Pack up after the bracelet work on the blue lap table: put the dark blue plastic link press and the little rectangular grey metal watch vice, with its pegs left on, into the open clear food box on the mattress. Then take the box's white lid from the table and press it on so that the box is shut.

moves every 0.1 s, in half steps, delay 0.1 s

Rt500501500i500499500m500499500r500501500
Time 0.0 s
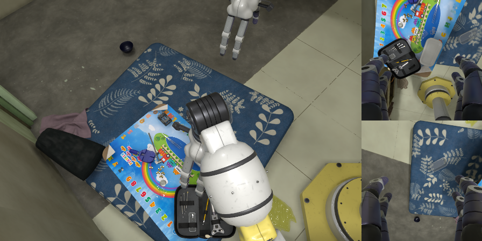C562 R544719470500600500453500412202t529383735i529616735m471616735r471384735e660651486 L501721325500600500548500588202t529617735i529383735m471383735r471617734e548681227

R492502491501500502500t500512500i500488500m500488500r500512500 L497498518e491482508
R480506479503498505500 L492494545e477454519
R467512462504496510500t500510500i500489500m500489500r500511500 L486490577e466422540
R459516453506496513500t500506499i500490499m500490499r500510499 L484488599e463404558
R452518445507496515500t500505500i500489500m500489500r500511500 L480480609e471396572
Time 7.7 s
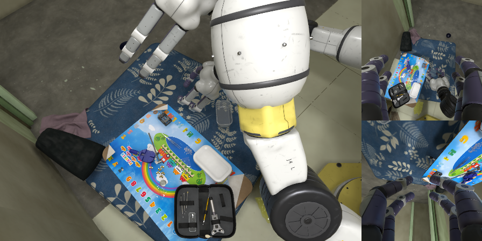C562 R485738406446582518468500405050t529462735i529537734m471537734r471463735e608720465 L472620377450582526547501588202t529617735i529383735m471383735r471617735e541631273

Re476528503 Le507510512
Re479524501 Le505510509
Re481518500 L498502501e504510507
Re484514501 Le504508507
R498504501e486514499 Le503510505
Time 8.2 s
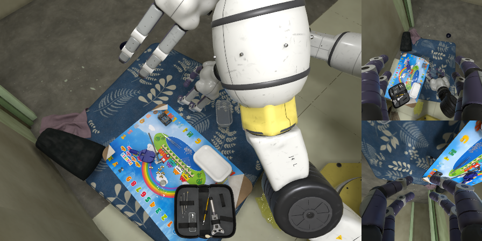C562 R485737406445582518468500405050t529462735i529537734m471537734r471463735e603725466 L472620377450582526547501588202t529617735i529383735m471383735r471617735e543633276

Re488514500 Le501508506
L497504499
Re492508498 Le501506502
hold
R499510498e493512500 Le500508504
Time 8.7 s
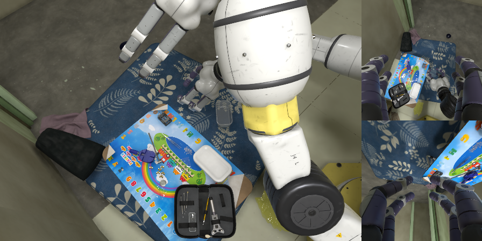C562 R485738406446582518468500405050t529462735i529537734m471537734r471463735e601728466 L472620377449582526547501588202t529617735i529383735m471383735r471617735e544634277

R499504498
hold
R500498500
hold
hold
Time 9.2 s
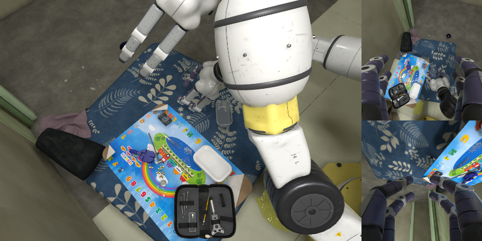C562 R485738406446582518468500405050t529462735i529537734m471537734r471463735e600728466 L472620377449582526547501588202t529617735i529383735m471383735r471617735e544634277

hold
R481502481
R460506459
R442516437
R431516427
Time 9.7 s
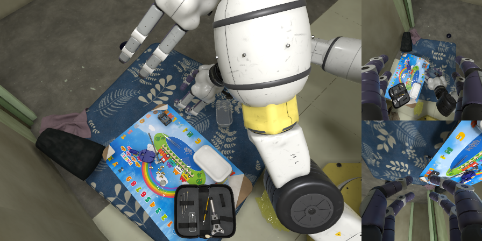C562 R478740399446582518468500405050t529462735i529537734m471537734r471463735e594728459 L472620377449582526547502588202t529617735i529383735m471383735r471617735e544634278

R427514420
R428512418502498503500
R428514418
R427516420
R427516423
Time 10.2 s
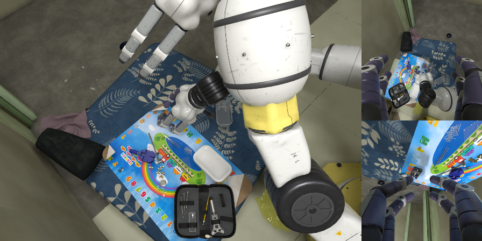C562 R459743379447583519468501405050t529462735i529537734m471537734r471463735e580724438 L472620377449582525547502588202t529617735i529383735m471383735r471617735e544634278

R427512423499498506500
R426512421
R427512423
R426514421
R429510426
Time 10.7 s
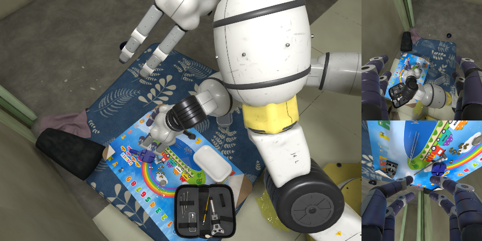C562 R440747360448583518468501405050t529462735i529537734m471537734r471463735e570718414 L472621377449582525547502588202t529617735i529383735m471383735r471617735e544634278

R436510434
R450506449
R472504470500496507500
R488502488
hold
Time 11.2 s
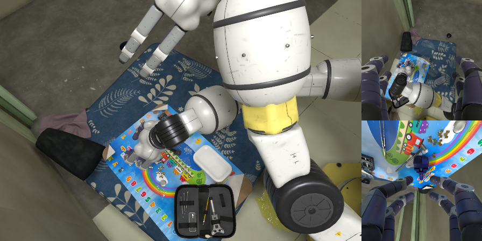C562 R430748348447583518469501405050t529462735i529537734m471537734r471463735e567712398 L472620377449582526547502588202t529617735i529383735m471383735r471617735e544634278

hold
hold
hold
hold
R482510504500502500500
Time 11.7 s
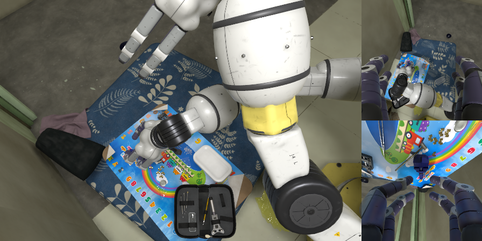C562 R430748349445582517470500405050t529462735i529537734m471537734r471463735e567714400 L472620377449582526547501588202t529617735i529383735m471383735r471617735e544634277

R462520511
R451528516e493478466
R448528515e494468471
R460530511
R476538508499502503500
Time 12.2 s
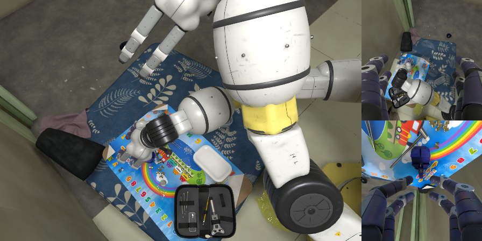C562 R419755352447583518469501405050t529462735i529537734m471537734r471463735e566708391 L472620377449582526547502588202t529617735i529383735m471383735r471617735e544634278

R489542505
R494538501
R499528498
R502522496
R502514499 L500502500
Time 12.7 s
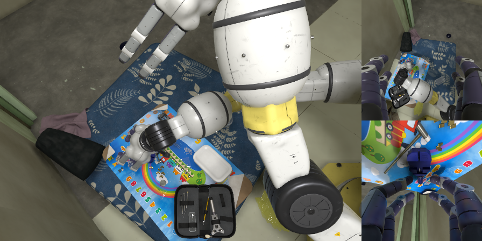C562 R417763352446582518468500405050t529462735i529537734m471537734r471463735e566712391 L472620377449582526547501588202t529617735i529383735m471383735r471617735e544634277

R500506500
hold
hold
Rt500505500i500496500m500495500r500505500
hold
Rt500505500r500505500
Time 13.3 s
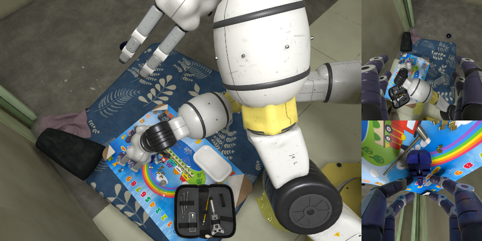C562 R417764352446582518468500405047t529464735i529536734m471535734r471465735e566713391 L472621377449582526547501588202t529617735i529383735m471383735r471617735e544634277

Rt500505500i500496500m500495500r500505500
Rt500505500i500496500m500495500r500505500
Rt500505500i500496500m500495500r500505500
Rt500505500i500496500m500495500r500505500
Rt500505500i500496500m500495500r500505500
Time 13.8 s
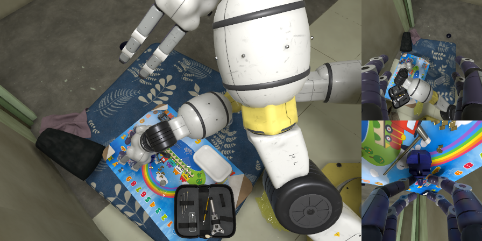C562 R417764352446582518468500405033t529472735i529530734m471528734r471473735e566713391 L472621377449582526547501588202t529617735i529383735m471383735r471617735e544634277

Rt500505500i500496500m500495500r500505500
Rt500505500i500496500m500495500r500505500
Rt501505500i500496500m500495500r500505500
Rt501505500i500496500m500495500r500505500
Rt501505500i500501500m500495500r500505500
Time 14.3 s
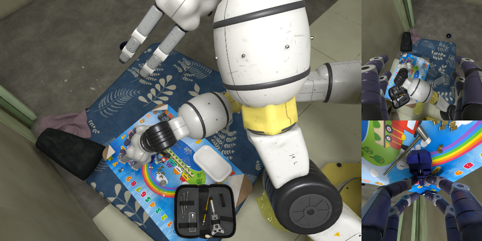C562 R417764352446582518468500405021t529479735i529525734m471520734r471480735e566713391 L472620377449582526547501588202t529617735i529383735m471383735r471617735e544634277

Rt500506500m500495500r500505500
Rt500506500m500495500r500505500
Rt500506500m500495500r500505500
Rt500506500m500495500r500505500
Rt501502499m500495500r500505500
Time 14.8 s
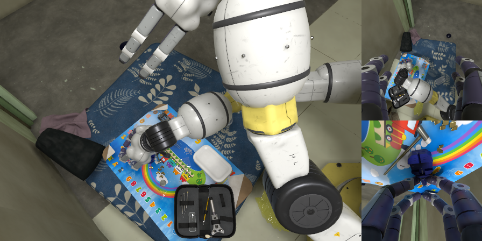C562 R417764352446582519468500405016t529486735i529527734m471513735r471487735e566713391 L472620377449582526547501588202t529617735i529383735m471383735r471617735e544634277

Rt501505497i500493498m500494497r500507497
Rt501515492i500477491m500479489r500521489
R500502500t500525488i500463484m500466481r500534481
R500500500t500527486i500460481m500463478r500537478
R500496500t500526487m500464479 L500500500
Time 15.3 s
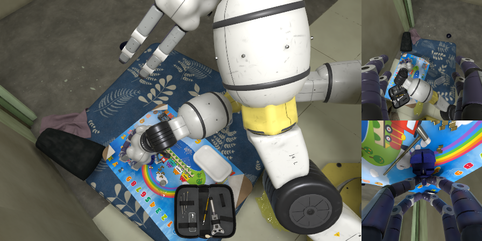C562 R417764352446582518468500405011t530489733i529525733m471510733r471491733e566713391 L472621377449582526547501588202t529617735i529383735m471383735r471617735e544634277

Rt500520490i500467486m500470484r500530484
Rt500515493i500475490m500478489r500522489
Rt500510496i500482494m500485493r500515493
R500500500
hold
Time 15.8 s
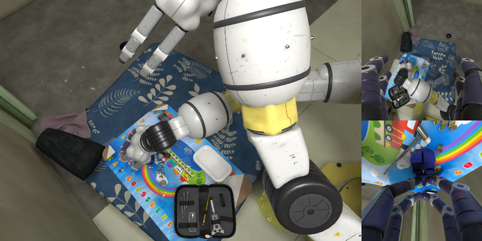C562 R417763352446582518468500405012t530488734i529526734m471510733r471490733e566713391 L472620377449582526547501588202t529617735i529383735m471383735r471617735e544634277

hold
R501494502
R501488502
R502474499
R501466497
R501464497t500512495i501480493m500482492r500518492
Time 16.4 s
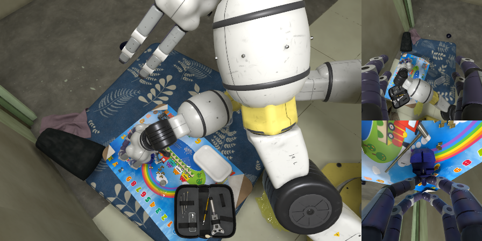C562 R418758352445582518468500405012t530488734i529526734m471510733r471490733e566710392 L472620377449582526547501588202t529617735i529383735m471383735r471617735e544634277

R500470500t500511495i501482493m500484493r500516493
R498482501i501482493
Ri501482493
hold
hold
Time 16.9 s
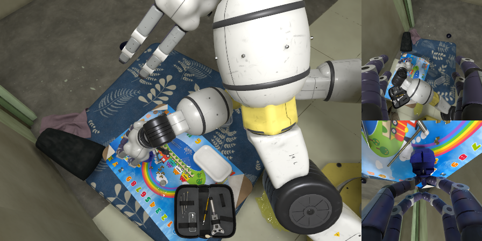C562 R417754352446582518468500405012t530488734i529525734m471510733r471490733e566707391 L472621377449582526547501588202t529617735i529383735m471383735r471617735e544634277

R511480510
R524458520500498500500
R544448536499490503500t500512495i501480493m500482492r500518492
R559456546495484503500t500516492i501474489m500477488r500523488
R569478558493476504500t500519491i501470487m500472486r500528486e536558649
